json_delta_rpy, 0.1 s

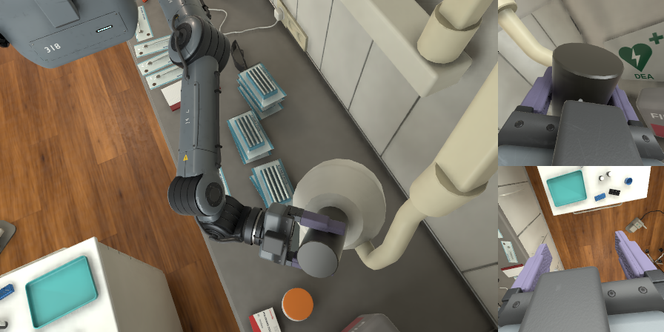R 517 -443 560, 0 0 -100, 0 -100 0, 94. L 808 301 439, 67 74 8, 57 -44 -69, 71. Camera 869 159 1039, -40 11 -91, 41 91 -7

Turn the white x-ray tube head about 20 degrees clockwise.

{"left": {"position": {"x": 0.1, "y": -2.5, "z": -1.5}, "rotation": {"roll": 0.9, "pitch": 0.2, "yaw": 0.0}, "grip": 0.65}}
